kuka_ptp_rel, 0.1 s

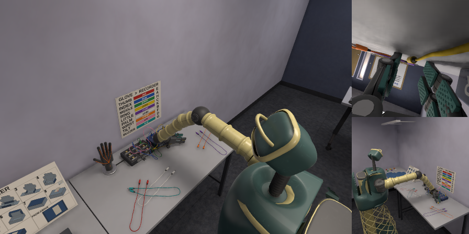R joints 101 4 11 63 -74 -89 -34, 858 -389 30, -24 -90 -37, 97 -25 0, 42. Torso joints 656. Base. Camera -9 565 1152, 58 -58 -58, -70 -72 3

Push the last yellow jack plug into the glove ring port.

PTP_REL {A1 0.32, A2 -0.04, A3 0.00, A4 0.39, A5 0.07, A6 -0.03, A7 0.13}
